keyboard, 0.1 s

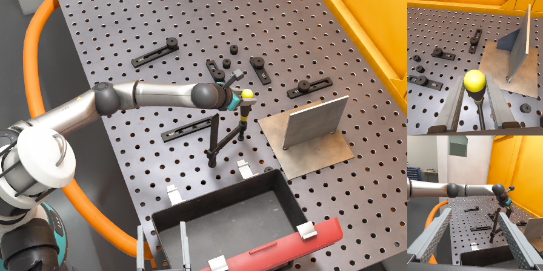R -87 1127 467, -9 7 99, 100 -1 9, 80. L 132 1321 964, 55 68 49, 65 1 -76, 34. Camera 2441, 0 85 53, 100 0 0

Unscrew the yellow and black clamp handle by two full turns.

L> q5 x10
